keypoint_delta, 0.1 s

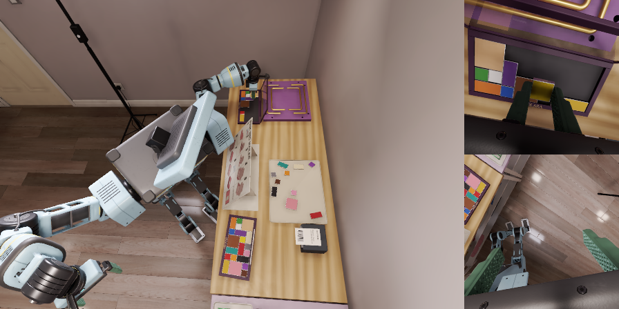R -438 780 42, 0 100 0, -73 0 -69, 110. L 46 1193 1137, 0 100 -1, -6 -1 -100, 28. Base. Camera 1310, -6 86 51, 100 7 0

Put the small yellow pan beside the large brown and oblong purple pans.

R500500500 L494545522502500506501500496 B500500500
